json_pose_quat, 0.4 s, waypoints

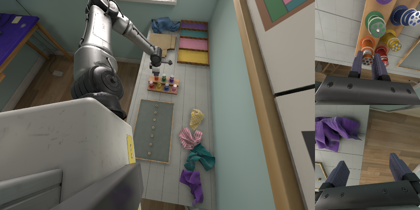R 293 -321 149, 0 0 -100, 0 -100 0, 94. L 269 582 129, 0 0 -100, -26 -97 0, 24. Head 79 69. Camera 171 55 815, 7 35 -93, 98 -20 0
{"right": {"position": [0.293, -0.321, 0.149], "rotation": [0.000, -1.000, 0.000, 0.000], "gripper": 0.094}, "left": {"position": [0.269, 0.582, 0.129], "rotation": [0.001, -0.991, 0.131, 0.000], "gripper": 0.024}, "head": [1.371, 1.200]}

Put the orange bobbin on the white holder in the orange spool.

{"left": {"position": [0.269, 0.582, 0.118], "rotation": [0.001, -0.991, 0.130, -0.001], "gripper": 0.038}}
